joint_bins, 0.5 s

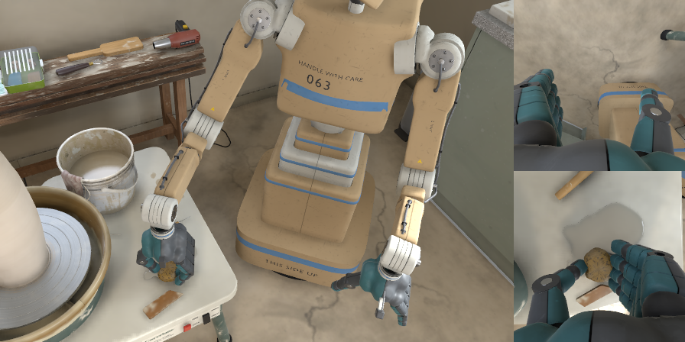R joints 34 21 75 21 -98 -106, 584 -332 30, 0 0 -100, -34 94 0, 42, tips 0 -37 181, 43 31 184, 14 31 184, -14 31 184, -43 31 184. L joints 28 10 91 12 -116 99, 502 242 57, -13 0 -99, 0 -100 0, 156, tips 0 97 180, 43 -93 183, 14 -93 183, -14 -93 183, -43 -93 183. Torso joints 250. Camera 1179 28 1201, -66 -14 -74, -28 96 7

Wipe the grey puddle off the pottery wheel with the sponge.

131 139 117 137 134 122 46 128 127 128 128 128 128 128 128 128 128 128 128 128 128 128 128 128 128 128 128 128 255 128 128 128 128 128 128 128 128 128 128 128 128 128 128 128 128
